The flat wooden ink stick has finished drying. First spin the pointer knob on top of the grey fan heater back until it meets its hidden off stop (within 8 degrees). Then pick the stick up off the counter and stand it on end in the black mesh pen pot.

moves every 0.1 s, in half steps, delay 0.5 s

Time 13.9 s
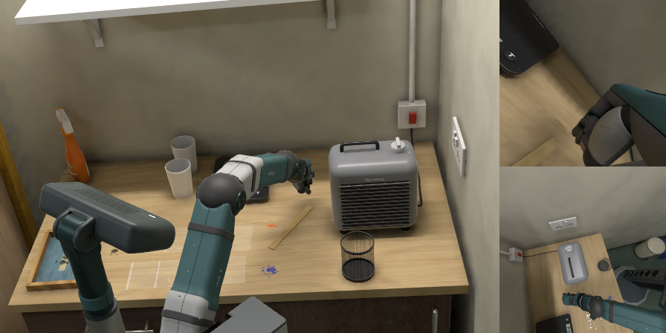C535 R507822677525596511517484597000t521544581i517548625m506544574e460738569

R471504461500498500500
R470504463
R472504463498498501500i500498499
R470504465498498501500
R472504477498496501500
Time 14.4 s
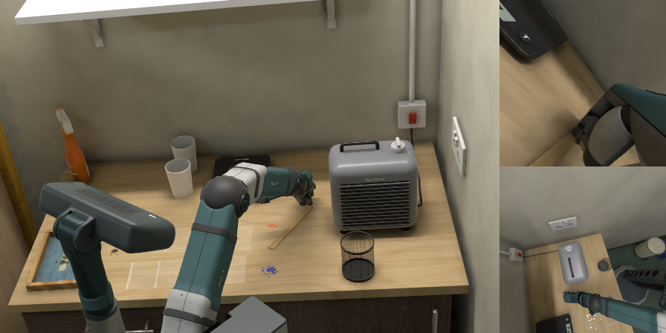C535 R506831676526596514516482597000t521544581i517549625m506544574e461740570

R474504491i500501500
R472504496498496501500
R469504493498496501500
R469504480498496501500i501495499
R475504468
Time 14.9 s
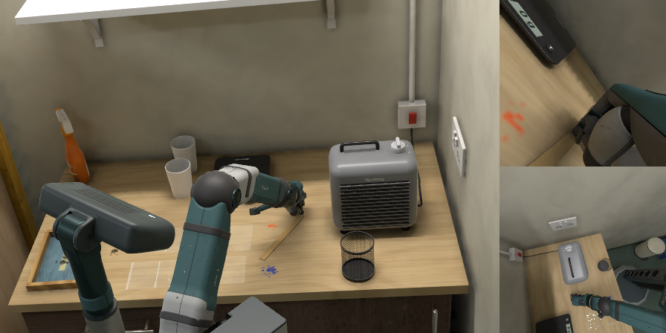C535 R499831666526595515514481597000t521544581i517549625m506544574e457733565

R500504460498502501500
R527504458498508501500i501495498
R542504460498510501500
R544504459498510501500
R543504455500510500500i500498499
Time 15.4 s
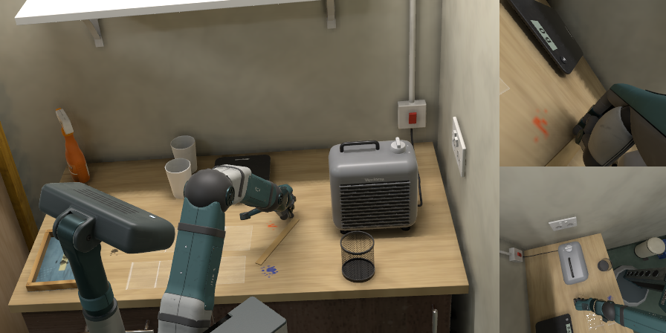C535 R492831663526595515511482598000t521544581i517551625m506544574e454730562

R544502453500512500500
R539502448498510501500
R536502447498510501500
R532502446500510500500i500501500
R529504443500510500500
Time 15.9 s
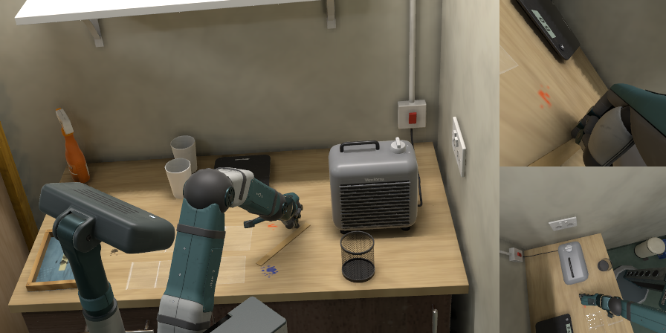C535 R497831653526596513517482597000t521544581i518545623m506544574e456726557

R524504440498510501500
R519504440498508501500
R515504439498508501500
R510504438498508501500
R505504436498508501500i500498499
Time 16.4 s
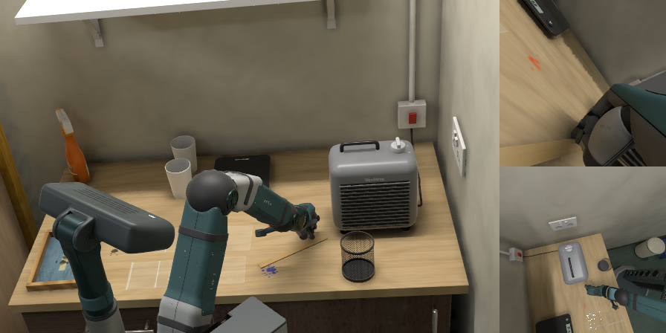C535 R507831641527596511526482595000t521544581i518544623m506544574e458723551

R502500439498508501500i500497499
R501478462i500496499
R499452490497502503500i501496499
R489436504493504512500i500501501
R475434506489508524500i499503501
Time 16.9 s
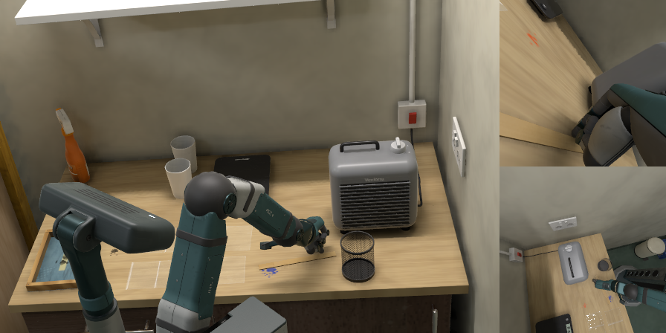C535 R511831625528596509533482593000t521544581i518546623m506544574e457719544

R468438506487510527500i499504501
R468448506487510527500
R476464503489508520500
R484478503493506512500
R492490502
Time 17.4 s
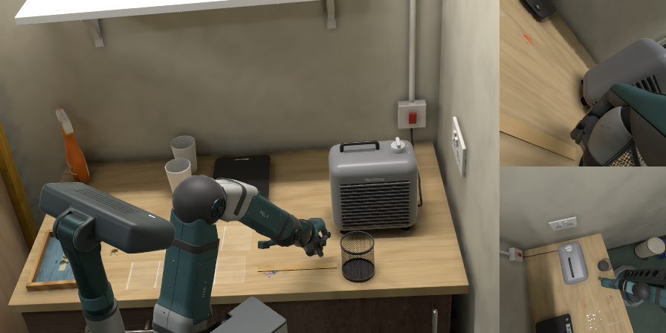C535 R510823618525597505538485591000t521544580i518543623m506544574e453714535

R498496501499500502500
hold
hold
R500500500500500500500
Rt500501505i498510503
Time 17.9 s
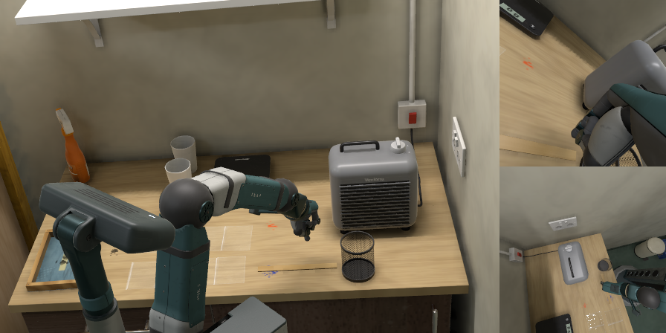C535 R503812618507600495546502589000t521544580i518545623m506544574e448712531

Rt498492529i497525505
Rt495468543i496544503
Rt495449534i499549498
Rt497455515
Rt499473501i501520496
Rt500489498i501510497
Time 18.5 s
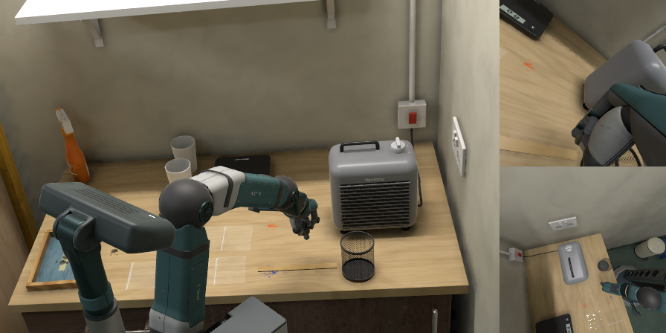C535 R502811618505600494546503588000t521544584i517550625m506544574e448712531

Rt500495499i500506498
hold
hold
R499508498t500508502i500492501
R501518496t500514502i500487501
